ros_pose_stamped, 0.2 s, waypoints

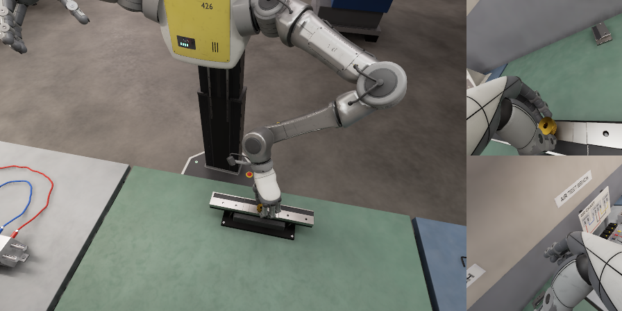R 561 -102 1511, 58 62 -53, 65 -74 -17, 104, tips 9 -10 133, 25 112 135, 7 113 135, -11 113 131. L 510 329 962, 0 0 -100, -79 -61 0, 26, tips 15 -29 135, 25 -71 136, 6 -72 136, -12 -69 132. Camera 911 333 1727, -60 -16 -79, -27 96 2
right_pose: {position: {x: 0.5611, y: -0.1018, z: 1.5107}, orientation: {x: -0.832, y: -0.267, z: -0.425, w: 0.237}}
right_gripper: {position: 0.1037}
right_thumb: {thumb_x: 0.0088, thumb_y: -0.0099, thumb_z: 0.1331}
right_index: {index_x: 0.0249, index_y: 0.1122, index_z: 0.1349}
right_middle: {middle_x: 0.0065, middle_y: 0.1127, middle_z: 0.1354}
right_ring: {ring_x: -0.0114, ring_y: 0.1131, ring_z: 0.1314}
left_pose: {position: {x: 0.5098, y: 0.3292, z: 0.9619}, orientation: {x: 0.897, y: -0.442, z: 0.000, w: 0.002}}
left_gripper: {position: 0.0261}
left_thumb: {thumb_x: 0.0149, thumb_y: -0.0287, thumb_z: 0.1348}
left_index: {index_x: 0.0251, index_y: -0.0706, index_z: 0.1359}
left_middle: {middle_x: 0.0063, middle_y: -0.0715, middle_z: 0.1357}
left_ring: {ring_x: -0.0116, ring_y: -0.0689, ring_z: 0.1317}

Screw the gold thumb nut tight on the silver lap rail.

right_pose: {position: {x: 0.5605, y: -0.1014, z: 1.5109}, orientation: {x: -0.831, y: -0.267, z: -0.425, w: 0.237}}
left_pose: {position: {x: 0.5097, y: 0.3293, z: 0.9619}, orientation: {x: 0.898, y: -0.440, z: 0.000, w: 0.001}}
left_gripper: {position: 0.0088}
left_thumb: {thumb_x: 0.0164, thumb_y: -0.0451, thumb_z: 0.1297}
left_index: {index_x: 0.0236, index_y: -0.0607, index_z: 0.1328}
left_middle: {middle_x: 0.0063, middle_y: -0.0669, middle_z: 0.1337}
left_ring: {ring_x: -0.0116, ring_y: -0.0656, ring_z: 0.1317}
